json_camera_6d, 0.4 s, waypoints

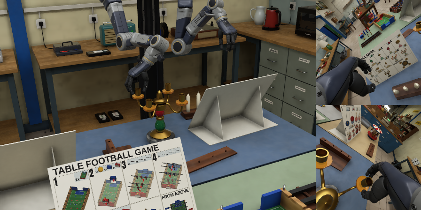R -92 -68 1652, 2 92 40, -95 14 -28, 44, tips 14 17 124, 24 76 125, 6 76 125, -10 41 62, -22 40 56. L 345 -293 1811, 3 92 39, -46 -33 82, 38, tips 15 -21 124, 23 -73 125, 6 -74 126, -10 -40 66, -21 -39 59. Base. Camera 811, -3 -92 -39
{"right": {"position": [-0.092, -0.068, 1.652], "rotation": [0.310, 0.374, -0.874, -0.951, 0.137, -0.278], "gripper": 0.044, "thumb": [0.014, 0.017, 0.124], "index": [0.024, 0.076, 0.125], "middle": [0.006, 0.076, 0.125], "ring": [-0.010, 0.041, 0.062], "little": [-0.022, 0.040, 0.056]}, "left": {"position": [0.345, -0.293, 1.811], "rotation": [-0.885, 0.203, -0.419, -0.464, -0.329, 0.822], "gripper": 0.038, "thumb": [0.015, -0.021, 0.124], "index": [0.023, -0.073, 0.125], "middle": [0.006, -0.074, 0.126], "ring": [-0.010, -0.040, 0.066], "little": [-0.021, -0.039, 0.059]}, "base": [0.000, 0.000, 0.000]}

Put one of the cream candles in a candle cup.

{"right": {"position": [-0.100, -0.097, 1.636], "rotation": [0.319, 0.374, -0.871, -0.948, 0.140, -0.286], "gripper": 0.043, "thumb": [0.014, 0.018, 0.125], "index": [0.024, 0.076, 0.125], "middle": [0.006, 0.076, 0.125], "ring": [-0.010, 0.041, 0.065], "little": [-0.022, 0.040, 0.058]}, "left": {"position": [0.315, -0.275, 1.813], "rotation": [-0.933, 0.168, -0.317, -0.357, -0.348, 0.867], "gripper": 0.038, "thumb": [0.015, -0.020, 0.124], "index": [0.023, -0.073, 0.125], "middle": [0.006, -0.074, 0.126], "ring": [-0.010, -0.040, 0.066], "little": [-0.021, -0.039, 0.059]}, "base": [0.000, 0.000, 0.000]}
